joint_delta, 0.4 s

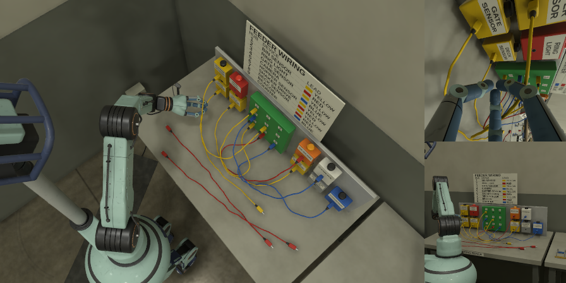R joints -34 40 99 91 -65 2, 577 140 123, 67 -61 -42, -20 -70 69, 6, tips 0 -12 146, 9 5 147, -9 5 146. Torso joints 280. Base. Camera 96 -373 1343, 28 28 -92, 63 -78 -5

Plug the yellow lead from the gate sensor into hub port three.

R516432539623433535494t500512494i484491490m516491490 B500500500
